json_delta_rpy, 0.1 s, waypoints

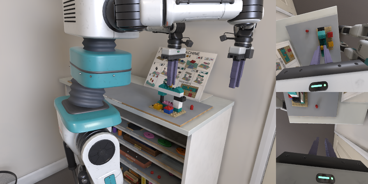R 576 -241 171, -1 0 -100, 99 17 0, 26. L 392 -31 144, 0 0 -100, -97 -24 0, 14. Base. Camera -243 -771 395, 50 81 -30, 86 -51 5

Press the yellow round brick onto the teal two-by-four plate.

{"right": {"position": {"x": 0.1, "y": -0.1, "z": -0.1}}, "left": {"position": {"x": 0.0, "y": 0.0, "z": -3.0}, "rotation": {"roll": 0.0, "pitch": 0.2, "yaw": -0.1}, "grip": 0.00}, "base": {"forward": -0.7, "left": 0.0, "turn_left": 0.0}}
